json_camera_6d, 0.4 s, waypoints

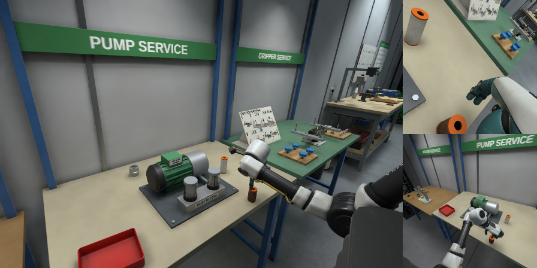R 233 213 868, -4 94 35, 47 -29 83, 74, tips 14 3 124, 24 91 125, 6 91 125, -10 40 66, -21 39 59. Base. Camera 593, 4 -94 -35
{"arm": {"position": [0.233, 0.213, 0.868], "rotation": [-0.880, -0.197, 0.432, 0.473, -0.292, 0.831], "gripper": 0.074, "thumb": [0.014, 0.003, 0.124], "index": [0.024, 0.091, 0.125], "middle": [0.006, 0.091, 0.125], "ring": [-0.010, 0.040, 0.066], "little": [-0.021, 0.039, 0.059]}, "base": [0.000, 0.000, 0.000]}

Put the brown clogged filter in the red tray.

{"arm": {"position": [0.233, 0.238, 0.878], "rotation": [-0.876, -0.197, 0.439, 0.480, -0.290, 0.828], "gripper": 0.063, "thumb": [0.015, 0.010, 0.124], "index": [0.024, 0.086, 0.125], "middle": [0.006, 0.086, 0.125], "ring": [-0.010, 0.040, 0.066], "little": [-0.021, 0.039, 0.059]}, "base": [0.000, 0.000, 0.000]}
